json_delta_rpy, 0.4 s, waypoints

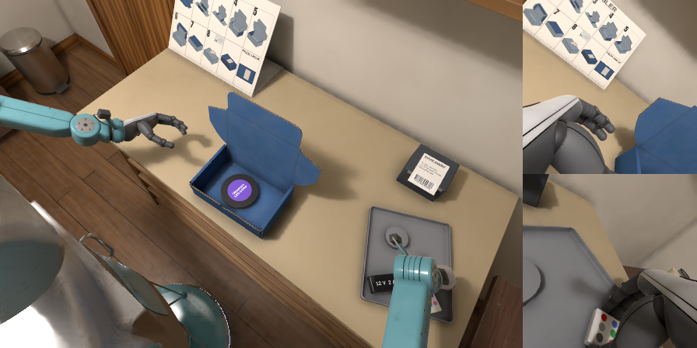R 574 -524 19, 1 -1 -100, 63 -77 1, 46, tips 15 14 124, 21 74 126, 4 75 125. L 470 211 129, 28 -93 -25, -89 -35 30, 62, tips 15 -8 124, 21 -85 125, 4 -85 126. Base. Camera 207 -287 833, 39 29 -87, 61 -79 1

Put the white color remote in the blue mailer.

{"right": {"position": {"x": 4.2, "y": -6.8, "z": -1.7}, "rotation": {"roll": -0.3, "pitch": -0.1, "yaw": 0.0}, "grip": 0.29, "thumb": {"thumb_x": 0.3, "thumb_y": 7.9, "thumb_z": -1.1}, "index": {"index_x": 0.1, "index_y": -7.9, "index_z": -1.2}, "middle": {"middle_x": 0.0, "middle_y": -4.7, "middle_z": -0.1}}, "left": {"position": {"x": 0.5, "y": -0.6, "z": 0.1}, "thumb": {"thumb_x": -0.3, "thumb_y": 0.0, "thumb_z": 0.0}, "index": {"index_x": 0.0, "index_y": -0.2, "index_z": 0.0}, "middle": {"middle_x": 0.0, "middle_y": -0.2, "middle_z": 0.0}}, "base": {"forward": -0.2, "left": 0.0, "turn_left": 0.0}}
